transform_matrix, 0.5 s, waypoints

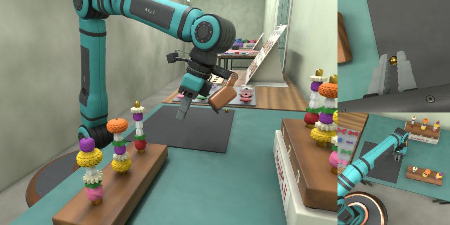R 520 -371 85, -36 6 -93, 16 99 0, 12. Camera 583 -982 301, -15 93 -32, 99 15 -4
matrix: -0.918 0.160 -0.364 0.520 0.149 0.987 0.057 -0.371 0.368 -0.002 -0.930 0.085; gripper: 0.012

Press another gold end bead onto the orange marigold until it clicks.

matrix: -0.915 0.159 -0.370 0.463 0.148 0.987 0.058 -0.541 0.375 -0.002 -0.927 0.185; gripper: 0.006
